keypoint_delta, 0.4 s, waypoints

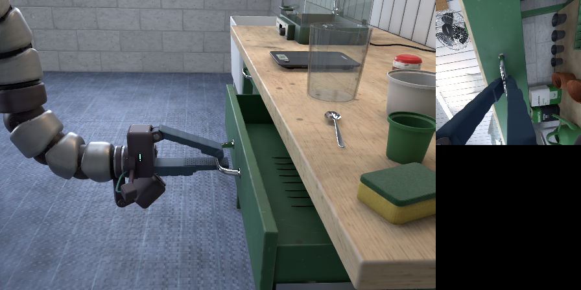R 18 366 710, 100 0 7, 0 100 0, 10. Camera 412, 1 42 91, 100 -2 0

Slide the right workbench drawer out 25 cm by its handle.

R433499496500509498500490498
